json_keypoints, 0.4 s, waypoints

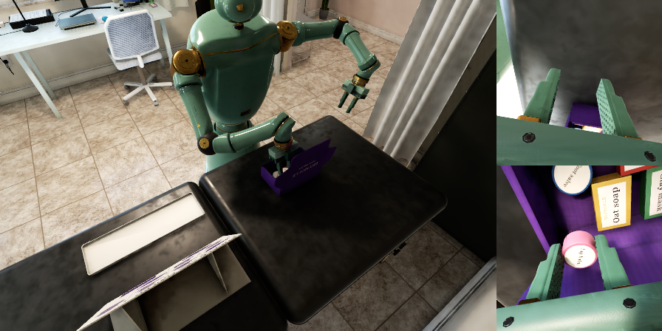R 553 -62 770, 21 0 -98, 1 100 0, 34. L 432 386 819, 0 -37 -93, 100 -1 0, 40. Base. Camera 1070 -555 1578, -57 35 -74, 54 84 -2
{"right": {"points": [528.6, -62.0, 887.5, 553.0, -89.2, 770.1, 553.6, -35.4, 770.1]}, "left": {"points": [432.1, 430.5, 930.0, 462.1, 385.5, 818.7, 401.8, 385.9, 818.7]}, "base": [0.0, 0.0, 0.000]}

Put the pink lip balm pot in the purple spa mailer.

{"right": {"points": [529.0, -62.5, 838.6, 553.5, -84.9, 721.2, 554.0, -40.7, 721.1]}, "left": {"points": [432.1, 430.1, 930.2, 462.1, 385.4, 818.8, 401.8, 385.7, 818.8]}, "base": [0.0, -0.2, 0.000]}
